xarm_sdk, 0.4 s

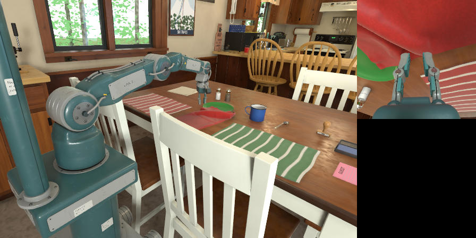R 45 -736 848, 0 -11 -99, 53 84 -9, 19. Base. Camera -585 248 1232, 58 -71 -39, -77 -64 3
arm.set_servo_cartesian([44.9, -735.5, 848.1, -174.8, 3.2, 147.9])
arm.set_gripper_position(228)
base.move(0.0, 0.0, 0.0)

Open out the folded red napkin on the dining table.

arm.set_servo_cartesian([51.3, -721.2, 845.2, -175.4, 2.9, 149.4])
base.move(0.0, -0.1, 0.0)
